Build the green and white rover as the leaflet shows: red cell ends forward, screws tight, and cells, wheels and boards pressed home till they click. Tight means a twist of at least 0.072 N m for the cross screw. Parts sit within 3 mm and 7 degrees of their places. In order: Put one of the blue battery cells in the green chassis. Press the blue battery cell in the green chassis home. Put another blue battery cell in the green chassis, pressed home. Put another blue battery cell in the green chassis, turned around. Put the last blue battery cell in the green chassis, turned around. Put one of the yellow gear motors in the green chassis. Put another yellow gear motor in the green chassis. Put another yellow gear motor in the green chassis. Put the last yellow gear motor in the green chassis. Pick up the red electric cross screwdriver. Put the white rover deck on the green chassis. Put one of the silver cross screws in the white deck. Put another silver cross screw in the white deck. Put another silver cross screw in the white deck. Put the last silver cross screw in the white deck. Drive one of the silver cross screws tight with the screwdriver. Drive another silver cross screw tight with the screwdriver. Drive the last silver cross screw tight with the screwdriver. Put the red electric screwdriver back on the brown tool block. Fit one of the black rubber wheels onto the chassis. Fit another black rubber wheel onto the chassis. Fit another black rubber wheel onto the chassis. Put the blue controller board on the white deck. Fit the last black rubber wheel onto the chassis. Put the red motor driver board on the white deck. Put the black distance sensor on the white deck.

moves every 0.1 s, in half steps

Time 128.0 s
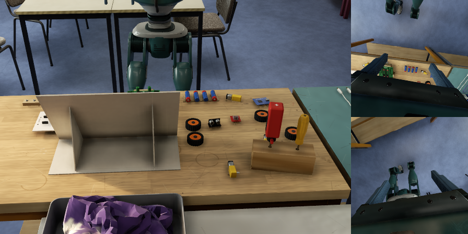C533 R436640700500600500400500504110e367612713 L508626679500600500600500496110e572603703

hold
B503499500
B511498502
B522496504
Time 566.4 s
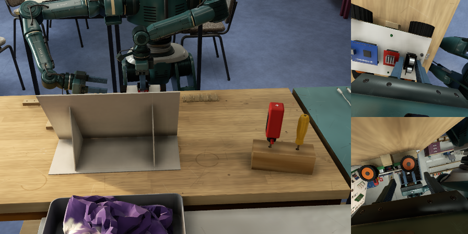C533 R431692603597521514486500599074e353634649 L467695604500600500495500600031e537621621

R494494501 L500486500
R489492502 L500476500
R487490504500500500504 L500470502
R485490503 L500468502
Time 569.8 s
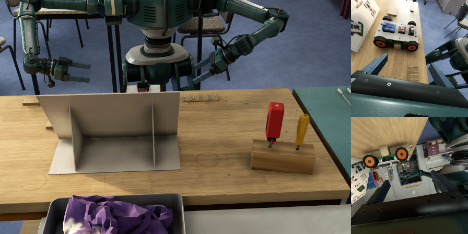C533 R415680607596525514486500599108e352622659 L518680602418557506507500600110e606646661

hold
hold
hold
hold
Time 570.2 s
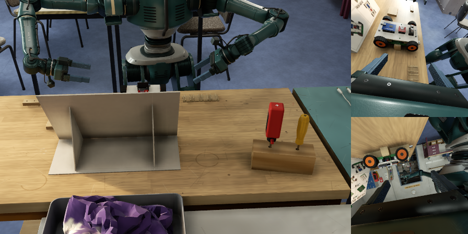C533 R415680607596525514486500599108e352622659 L518680602418557506507500600110e606646661

hold
hold
hold
hold
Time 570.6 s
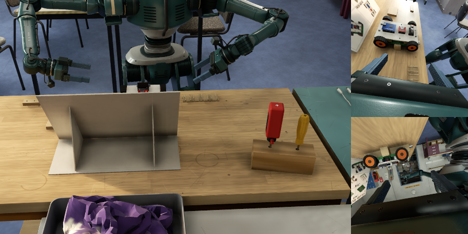C533 R415680607596525514486500599108e352622659 L518680602418557506507500600110e606646661

done
